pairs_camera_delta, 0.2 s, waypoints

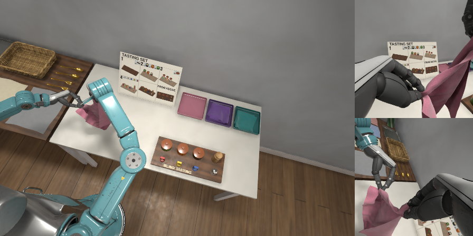R -375 -88 905, -17 49 86, -50 -79 35, 0, tips 16 41 126, 22 50 126, 8 48 126. L -504 -63 1007, 66 54 53, -34 84 -43, 0, tips 13 -44 123, 25 -50 125, 3 -54 125. Base. Camera 2051, 10 -45 -89

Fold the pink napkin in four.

R: position x=+0 y=+0 z=+0 grip=+1 thumb thumb_x=+2 thumb_y=+32 thumb_z=-14 index index_x=-4 index_y=-20 index_z=-9 middle middle_x=-3 middle_y=-10 middle_z=-6 | L: position x=+0 y=+0 z=+0 thumb thumb_x=+5 thumb_y=-22 thumb_z=-11 index index_x=-6 index_y=+14 index_z=-7 middle middle_x=+1 middle_y=+9 middle_z=-4
